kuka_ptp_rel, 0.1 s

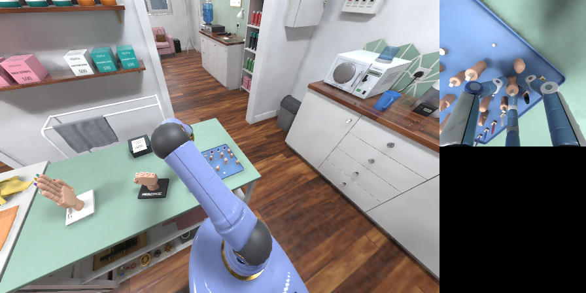R joints -29 47 -36 95 35 49 -28, 559 36 31, 0 0 -100, 99 13 0, 22, tips 0 -18 147, 16 9 147, -17 10 146. Torso joints 526. Base. Camera 13 117 731, 62 -30 -72, -43 -90 0

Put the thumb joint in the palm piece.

GRIP(3.4)
SET_index({index_x -1.3, index_y -1.2, index_z 0.0})
SET_middle({middle_x 1.0, middle_y -1.0, middle_z 0.0})
